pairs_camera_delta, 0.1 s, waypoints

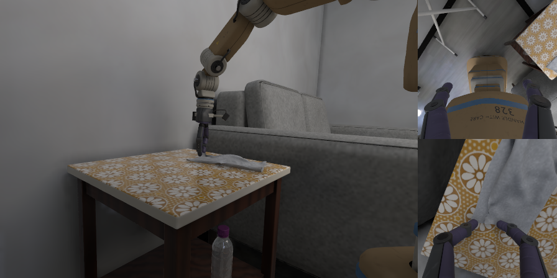R -24 41 776, -7 99 10, -20 8 -98, 34, tips 0 -26 146, 0 25 146. L 101 -276 85, -3 99 11, -9 -12 99, 126, tips 0 75 146, 0 -74 147. Camera 650, 3 -99 -11

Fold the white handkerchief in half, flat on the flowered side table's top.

R: position x=+1 y=+4 z=+1 rotation rx=-0.4 ry=+0.0 rz=+0.2 grip=-1 thumb thumb_x=+0 thumb_y=-1 thumb_z=-1 index index_x=+0 index_y=+0 index_z=+0 | L: position x=+0 y=+0 z=+0 rotation rx=-0.1 ry=+0.0 rz=+0.1
